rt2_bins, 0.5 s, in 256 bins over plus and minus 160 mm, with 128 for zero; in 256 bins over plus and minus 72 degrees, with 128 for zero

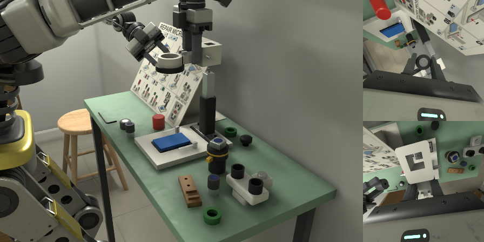R 432 -99 254, -1 0 -100, 9 -100 0, 32. L 414 48 206, 33 -83 -45, 80 -1 60, 35. Base. Camera 78 -847 484, 36 82 -44, 92 -40 -1

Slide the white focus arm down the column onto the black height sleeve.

0 127 130 115 128 128 127 205 129 116 133 122 131 131 197 128 128 128
